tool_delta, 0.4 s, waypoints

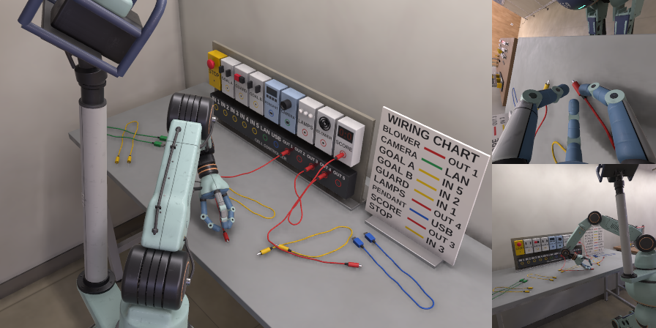R -73 1008 1088, 28 61 -74, -23 79 57, 19, tips 0 -17 147, 15 9 146, -15 9 146. Base. Camera 1044, 0 59 81, 100 1 0

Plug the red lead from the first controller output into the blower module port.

R499504519500501499499t500500500i500501500m500501500 B500500500
